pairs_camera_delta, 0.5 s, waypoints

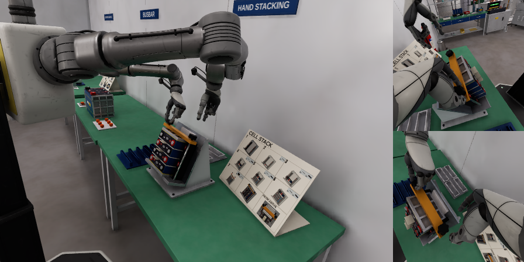R 23 -60 1020, -40 91 12, 37 4 93, 42, tips 12 11 134, 16 91 135, 7 47 80, -11 43 71. L -137 -56 1174, -41 90 11, -62 -37 69, 17, tips 14 -25 134, 18 -66 134, 7 -49 67, -11 -47 60. Base. Camera 682, 7 -92 -38

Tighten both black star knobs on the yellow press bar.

R: position x=+1 y=+0 z=+0 grip=+1 thumb thumb_x=+0 thumb_y=+0 thumb_z=+0 index index_x=+0 index_y=-1 index_z=+0 middle middle_x=+0 middle_y=+0 middle_z=+0 ring ring_x=+0 ring_y=+0 ring_z=+0 | L: position x=+1 y=+0 z=+1 rotation rx=+0.0 ry=+0.0 rz=-0.1 grip=-16 thumb thumb_x=+3 thumb_y=-30 thumb_z=-9 index index_x=+3 index_y=+24 index_z=-10 middle middle_x=+0 middle_y=+0 middle_z=+0 ring ring_x=+0 ring_y=+1 ring_z=+0
